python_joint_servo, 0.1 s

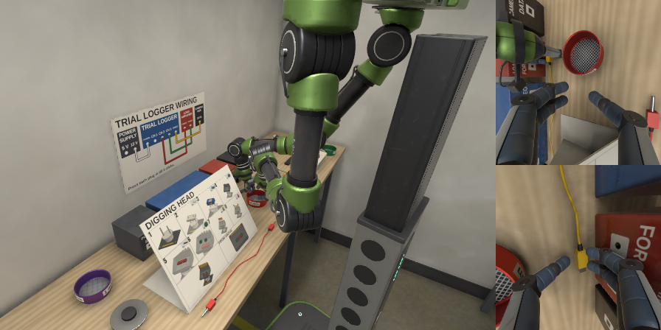R joints -19 22 54 0 -96 8, 566 -64 23, 35 3 -94, 91 21 35, 23, tips 0 -21 145, 12 19 147, -12 20 147. L joints -34 -10 106 16 -96 34, 394 -8 110, 51 -20 -83, -86 -10 -51, 30, tips 0 24 145, 12 -23 147, -12 -23 147. Torso joints 816. Base. Camera -225 757 766, 58 -66 -47, -74 -67 4
right.servo_j([-0.339, 0.392, 0.935, -0.001, -1.669, 0.144])
right.gripper.move(0.023)
right.move_thumb(0.000, -0.021, 0.145)
right.move_index(0.012, 0.019, 0.147)
right.move_middle(-0.012, 0.020, 0.147)
left.servo_j([-0.598, -0.179, 1.857, 0.271, -1.683, 0.589])
left.gripper.move(0.030)
left.move_thumb(0.000, 0.024, 0.145)
left.move_index(0.012, -0.023, 0.147)
left.move_middle(-0.012, -0.023, 0.147)
torso.move(0.816)
base.move(0.000, 0.000, 0.000)

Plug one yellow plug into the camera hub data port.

right.servo_j([-0.336, 0.425, 0.871, 0.001, -1.654, 0.143])
right.gripper.move(0.015)
right.move_thumb(0.000, -0.017, 0.145)
right.move_index(0.012, 0.014, 0.147)
right.move_middle(-0.012, 0.015, 0.147)
left.servo_j([-0.596, -0.177, 1.855, 0.272, -1.685, 0.587])
